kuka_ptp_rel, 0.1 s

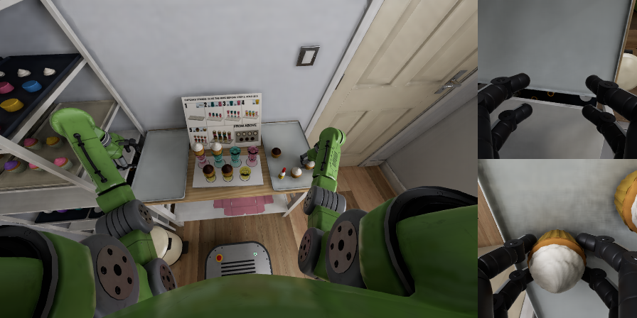R joints 29 4 48 41 36 -108 -77, 522 -435 28, 10 -2 -99, 14 99 0, 39, tips 19 -28 146, 18 27 146, -18 25 146, -18 -25 147. L joints 29 -7 79 50 63 -144 30, 510 406 229, 21 0 -98, -98 0 -21, 57, tips 18 36 147, 18 -36 147, -18 -36 147, -18 36 147. Torso joints 727. Base. Camera 104 -7 781, 54 -5 -84, -9 -100 0

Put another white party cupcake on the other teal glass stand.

R: PTP_REL {A1 0.00, A2 -0.07, A3 0.17, A4 0.04, A5 0.10, A6 -0.20, A7 0.10}
R: GRIP(24.1)
